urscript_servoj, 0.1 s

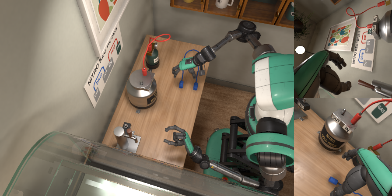R joints 72 67 -53 131 59 -85 56, 470 -202 198, -2 1 -100, 100 2 -2, 96, tips 15 -9 124, 24 100 125, 6 103 125, -10 40 67, -21 39 60. L joints -12 13 -1 129 -33 18 -4, 496 172 221, 99 10 7, -2 72 -70, 42, tips 15 -18 125, 23 -75 126, 6 -75 126, -10 -40 66, -21 -39 60. Torso joints 204. Base. Camera 424 642 1441, 15 -47 -87, -97 -23 -5
servoj([1.2562, 1.1737, -0.9282, 2.2862, 1.0303, -1.4825, 0.9845]) # right
rq_move(0) # right
set_thumb([0.015, -0.009, 0.124]) # right
set_index([0.024, 0.100, 0.125]) # right
set_middle([0.006, 0.103, 0.125]) # right
set_ring([-0.010, 0.040, 0.067]) # right
set_little([-0.021, 0.039, 0.060]) # right
servoj([-0.2147, 0.2198, -0.0201, 2.2545, -0.5804, 0.3218, -0.0664]) # left
rq_move(144) # left
set_thumb([0.015, -0.018, 0.125]) # left
set_index([0.023, -0.075, 0.126]) # left
set_middle([0.006, -0.075, 0.126]) # left
set_ring([-0.010, -0.040, 0.066]) # left
set_little([-0.021, -0.039, 0.060]) # left
set_torso([0.204])
set_base([0.000, 0.000, 0.0000])

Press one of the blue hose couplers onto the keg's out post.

servoj([1.2082, 1.2087, -0.9392, 2.2617, 1.0225, -1.4276, 0.9711]) # right
rq_move(54) # right
set_thumb([0.015, 0.004, 0.125]) # right
set_index([0.024, 0.093, 0.125]) # right
set_middle([0.006, 0.091, 0.125]) # right
set_little([-0.021, 0.038, 0.061]) # right
rq_move(145) # left
set_base([0.000, 0.000, 0.0007])
